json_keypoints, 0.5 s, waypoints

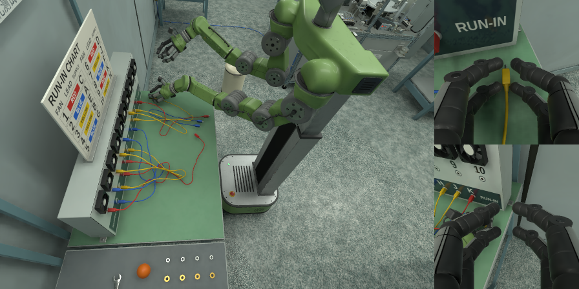R 618 -345 218, 78 28 -56, 34 -94 0, 15, tips 18 -16 147, 18 15 147, -18 16 146, -18 -16 147. L 679 -244 27, 79 -22 -57, -27 -96 0, 8, tips 18 12 147, 18 -12 147, -18 -14 147, -18 13 147. Base. Camera 472 711 941, -13 -55 -82, -99 7 11
{"right": {"points": [524.7, -378.9, 284.5, 612.4, -328.6, 217.6, 624.2, -361.4, 217.4], "thumb": [18.4, -15.7, 146.5], "index": [18.4, 15.1, 146.6], "middle": [-18.4, 15.6, 146.4], "ring": [-18.4, -15.9, 146.8]}, "left": {"points": [583.9, -218.2, 96.0, 675.1, -257.9, 27.5, 682.6, -230.7, 27.5], "thumb": [18.4, 11.9, 146.5], "index": [18.4, -12.2, 146.8], "middle": [-18.4, -13.7, 146.9], "ring": [-18.4, 12.7, 146.5]}, "base": [0.0, 0.0, 0.000]}

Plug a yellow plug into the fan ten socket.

{"right": {"points": [524.5, -378.9, 284.7, 612.2, -328.7, 217.7, 624.0, -361.5, 217.5], "thumb": [18.4, -15.6, 146.1], "index": [18.4, 15.4, 146.2], "middle": [-18.4, 15.4, 146.3], "ring": [-18.4, -16.2, 147.0]}, "left": {"points": [583.6, -217.8, 94.5, 675.4, -253.5, 25.2, 680.7, -234.2, 25.2], "thumb": [18.4, 4.2, 145.6], "index": [18.4, -3.0, 145.4], "middle": [-18.4, -3.6, 144.9], "ring": [-18.4, 3.7, 145.3]}, "base": [0.0, 0.6, 0.000]}
